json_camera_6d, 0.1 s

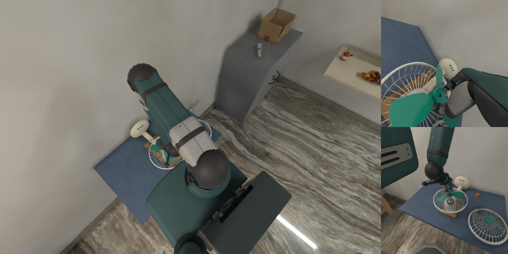R -146 121 995, 14 29 95, -83 -48 27, 16, tips 15 25 124, 15 69 125, 6 44 62. Base. Camera 1097, 0 -51 -86
{"arm": {"position": [-0.146, 0.121, 0.995], "rotation": [-0.535, 0.827, -0.173, -0.833, -0.482, 0.272], "gripper": 0.016, "thumb": [0.015, 0.025, 0.124], "index": [0.015, 0.069, 0.125], "middle": [0.006, 0.044, 0.062]}, "base": [0.000, 0.000, 0.000]}

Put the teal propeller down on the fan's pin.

{"arm": {"position": [-0.141, 0.121, 0.997], "rotation": [-0.539, 0.825, -0.169, -0.829, -0.483, 0.282], "gripper": 0.001, "thumb": [0.017, 0.042, 0.120], "index": [0.017, 0.052, 0.121], "middle": [0.006, 0.045, 0.062]}, "base": [0.000, 0.000, 0.000]}
